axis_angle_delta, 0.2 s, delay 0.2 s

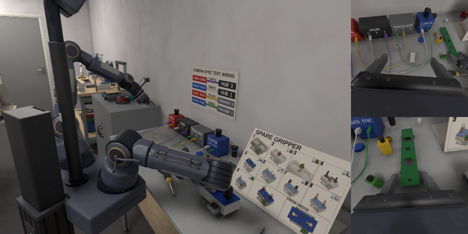R 414 -300 889, 76 -32 -56, -40 -92 -2, 66. L 526 55 1149, 53 -45 -72, -64 -77 0, 110. Base. Camera -445 -787 1497, 78 55 -30, 58 -81 0

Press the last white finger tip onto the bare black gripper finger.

right position: 4.8 -3.3 3.6; rotation: 0.23 0.41 -0.88 7.2
left position: 0.0 0.0 0.0
base: 0.0 0.0 0.0
